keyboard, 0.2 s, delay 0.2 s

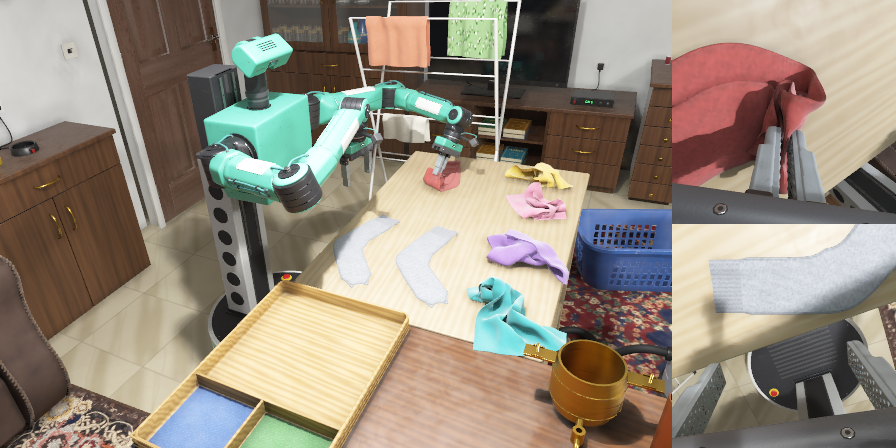R 19 697 1478, 0 100 1, -62 0 -79, 100. L 315 837 1761, -41 86 -31, -69 -51 -51, 7. Base. Camera 1668, -3 51 86, 100 7 0

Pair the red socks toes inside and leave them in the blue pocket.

L> d4 f7 w3 k2 q1 j3 x1
